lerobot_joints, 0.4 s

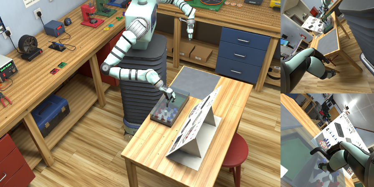R joints -40 39 15 129 25 -52 51, 264 -472 86, 23 -15 -96, 90 -35 27, 25, tips 15 20 105, 18 57 105, 4 58 105. L joints 28 64 -41 129 95 -68 0, 323 160 143, 0 0 -100, -24 97 0, 16, tips 13 -19 105, 12 -59 105, 5 -36 62. Torso joints 350. Base. Camera 407 -1690 1320, -20 70 -69, 98 21 -6
{"right_j1.pos": -39.6, "right_j2.pos": 38.6, "right_j3.pos": 15.3, "right_j4.pos": 129.5, "right_j5.pos": 25.3, "right_j6.pos": -52.0, "right_j7.pos": 50.8, "right_grip.pos": 31, "right_thumb_x.pos": 14.8, "right_thumb_y.pos": 19.9, "right_thumb_z.pos": 105.0, "right_index_x.pos": 17.7, "right_index_y.pos": 57.4, "right_index_z.pos": 105.0, "right_middle_x.pos": 3.7, "right_middle_y.pos": 57.7, "right_middle_z.pos": 105.4, "left_j1.pos": 28.3, "left_j2.pos": 64.4, "left_j3.pos": -40.8, "left_j4.pos": 129.1, "left_j5.pos": 94.6, "left_j6.pos": -67.8, "left_j7.pos": -0.1, "left_grip.pos": 19, "left_thumb_x.pos": 12.8, "left_thumb_y.pos": -19.5, "left_thumb_z.pos": 104.7, "left_index_x.pos": 12.5, "left_index_y.pos": -58.9, "left_index_z.pos": 105.4, "left_middle_x.pos": 5.5, "left_middle_y.pos": -36.4, "left_middle_z.pos": 62.0, "t1.pos": 349.8, "forward.pos": 0.0, "left.pos": 0.0, "turn_left.pos": 0.0}

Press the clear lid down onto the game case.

{"right_j1.pos": -39.7, "right_j2.pos": 38.5, "right_j3.pos": 15.2, "right_j4.pos": 129.4, "right_j5.pos": 25.1, "right_j6.pos": -51.7, "right_j7.pos": 50.7, "right_grip.pos": 33, "right_thumb_x.pos": 16.3, "right_thumb_y.pos": 18.7, "right_thumb_z.pos": 105.4, "right_index_x.pos": 17.7, "right_index_y.pos": 57.4, "right_index_z.pos": 105.0, "right_middle_x.pos": 3.7, "right_middle_y.pos": 57.8, "right_middle_z.pos": 105.4, "left_j1.pos": 28.3, "left_j2.pos": 64.4, "left_j3.pos": -40.8, "left_j4.pos": 129.0, "left_j5.pos": 94.6, "left_j6.pos": -67.8, "left_j7.pos": -0.1, "left_grip.pos": 19, "left_thumb_x.pos": 12.9, "left_thumb_y.pos": -19.6, "left_thumb_z.pos": 104.7, "left_index_x.pos": 12.4, "left_index_y.pos": -58.6, "left_index_z.pos": 105.4, "left_middle_x.pos": 5.4, "left_middle_y.pos": -36.2, "left_middle_z.pos": 62.5, "t1.pos": 349.7, "forward.pos": -0.1, "left.pos": 0.1, "turn_left.pos": 0.0}
